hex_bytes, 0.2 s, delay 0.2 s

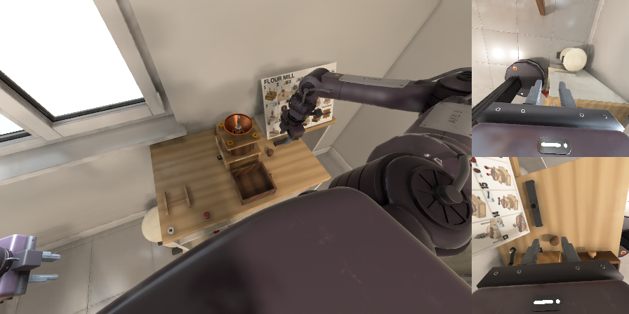R 218 575 494, -2 99 16, 27 16 -95, 44. L -454 501 7, 0 100 0, -39 -1 92, 35. Base. Head -33 56. Camera 713, 0 83 56, 100 0 0

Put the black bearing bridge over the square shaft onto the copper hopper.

9306FF9297577E27B8991800800800800800800AF5800800800800800
